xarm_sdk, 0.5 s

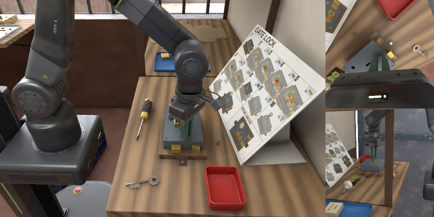R 475 -54 73, 0 0 -100, -57 -82 0, 9. Camera 436 -559 537, -4 80 -60, 100 4 -1
arm.set_servo_cartesian([475.4, -53.9, 73.2, 180.0, 0.1, -35.0])
arm.set_gripper_position(72)

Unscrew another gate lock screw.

arm.set_servo_cartesian([476.1, -53.9, 72.7, 179.8, -0.2, -9.5])
arm.set_gripper_position(188)
